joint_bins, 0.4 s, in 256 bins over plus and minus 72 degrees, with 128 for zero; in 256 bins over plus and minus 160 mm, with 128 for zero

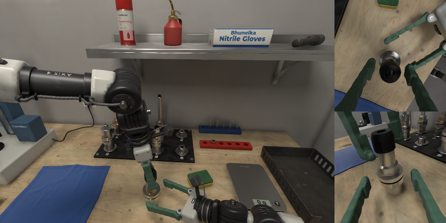R joints 78 35 -86 109 -3 -17 -122, 562 60 971, 44 84 -31, 88 -47 0, 90. L joints 135 17 -109 95 -67 15 -83, 579 92 1044, 5 -13 -99, -95 -30 -1, 66. Torso joints 470. Camera 203 7 1493, 88 6 -46, 7 -100 0

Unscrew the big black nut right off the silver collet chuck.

128 118 127 117 129 129 127 185 137 115 112 121 133 141 57 135 130
